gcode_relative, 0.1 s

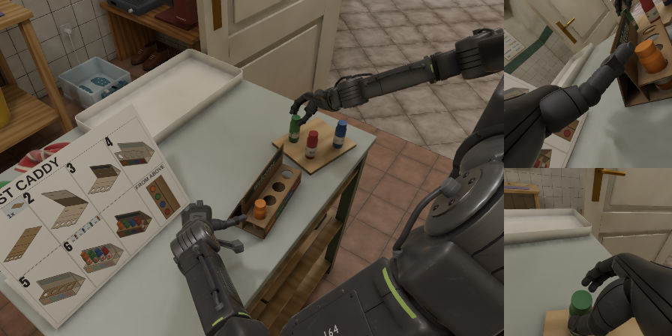R 569 -329 99, 37 42 -83, 75 -66 0, 41, tips 12 13 105, 20 66 106, 6 66 105, -9 33 56, -18 33 50. L 525 124 80, 17 -18 -97, -67 70 -24, 38, tips 98 -39 41, 22 -87 105, 4 -93 105, -11 -94 101, -28 -77 91. Base. Camera 128 490 838, 41 -56 -72, -80 -60 1

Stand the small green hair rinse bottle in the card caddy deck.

T1 G91 G1 X0.0 Y0.0 Z0.0 A0.0 B0.0 C0.0 S36.6
T1 M100 (thumb) 0.1 2.9 0.0
T1 M100 (index) 0.0 -2.4 0.0
T1 M100 (middle) 0.0 -3.0 0.0
